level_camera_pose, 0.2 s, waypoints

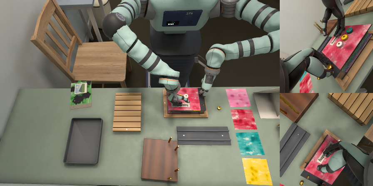R 169 791 340, 80 57 -19, -55 82 14, 36, tips 13 15 105, 20 63 105, 5 63 105. L 271 809 406, 1 100 1, 22 -1 98, 13, tips 13 -23 105, 21 -48 106, 6 -49 106. Base. Camera 883, -5 89 45, 100 5 0
R542698335580557481445582514036t500500500i500500500m500500500 L568702352501600501522499598013t500500500i500500500m500500500 B500500500

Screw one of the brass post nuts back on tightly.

R542699335580556480445583514042t500501500m501512501 L568703352500600501565499576000t501489497i498506497m499506497
